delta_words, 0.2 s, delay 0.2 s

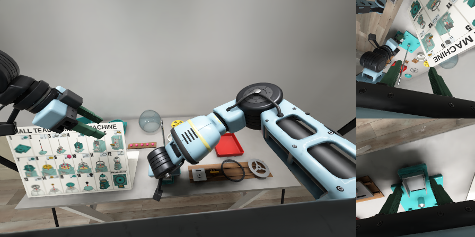R -52 535 229, -2 97 25, -100 0 -6, 62. L -237 253 244, 41 88 23, -49 0 87, 60. Base. Camera 577, 0 67 74, 100 0 0

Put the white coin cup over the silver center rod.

R right 16 up 35 near 2 tipaway 1 ccw 2 open 13 L right 0
